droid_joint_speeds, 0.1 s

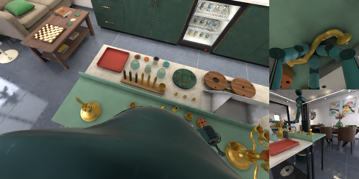R joints 60 8 85 -14 -56 -157, 271 -368 777, 1 1 -100, -20 98 0, 15, tips 0 -20 152, 12 7 150, -11 7 150. Torso joints 727. Base. Camera 91 18 1602, 44 13 -89, 28 -96 0

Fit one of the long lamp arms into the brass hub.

[0.00, -0.01, 0.01, 0.00, 0.00, 0.00, 0.78, 0.000, 0.000, 0.000, 0.000, 0.000, 0.000, 0.000, 0.000, 0.000, 0.000, 0.000, 0.000, 0.00]
